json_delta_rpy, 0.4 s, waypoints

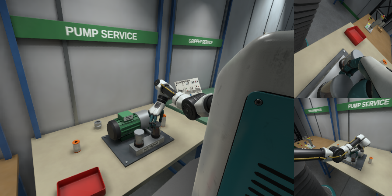R 520 -348 137, 0 0 -100, -14 99 0, 49, tips 16 15 124, 25 79 125, 7 80 126, -10 43 56, -22 42 51. Base. Camera 8 216 593, 69 -64 -35, -67 -74 4

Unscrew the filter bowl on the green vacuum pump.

{"arm": {"position": {"x": 1.9, "y": -1.1, "z": -0.6}, "rotation": {"roll": 0.0, "pitch": 0.0, "yaw": -1.5}, "grip": 0.38, "thumb": {"thumb_x": -0.1, "thumb_y": -2.1, "thumb_z": 0.0}, "index": {"index_x": 0.2, "index_y": 2.0, "index_z": 0.0}, "middle": {"middle_x": 0.0, "middle_y": 1.1, "middle_z": 0.0}, "ring": {"ring_x": -0.2, "ring_y": 0.3, "ring_z": -0.1}, "little": {"little_x": 0.7, "little_y": -0.8, "little_z": 0.7}}, "base": {"forward": 0.1, "left": -0.1, "turn_left": 0.0}}
